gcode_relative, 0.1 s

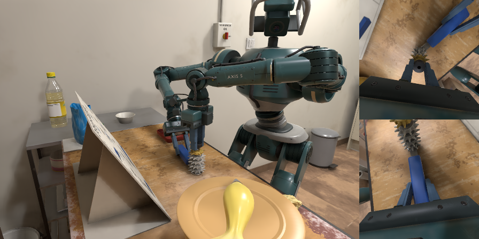R 439 -101 18, 25 59 -76, 92 -39 0, 34. L 491 21 104, 0 0 -100, -99 -16 0, 27. Base. Camera 985 484 414, -64 -70 -32, -74 67 0

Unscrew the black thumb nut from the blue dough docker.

T1 G91 G1 X0.0 Y0.0 Z0.0 A0.0 B0.0 C0.0 S0.1
T2 G91 G1 X0.0 Y0.0 Z0.0 A0.0 B-0.1 C0.2 S40.9
